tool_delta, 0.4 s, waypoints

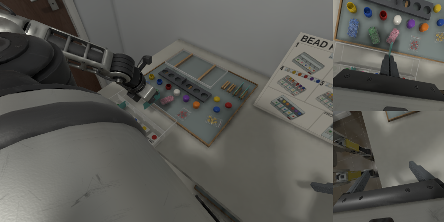R 310 400 40, -35 86 36, 71 0 70, 110. L -58 456 404, 28 91 30, 74 -1 -68, 1. Base. Head 50 53. Camera 1343, 0 80 61, 100 0 0

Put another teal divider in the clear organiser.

R500500500 L425459471500500500499 B500500500
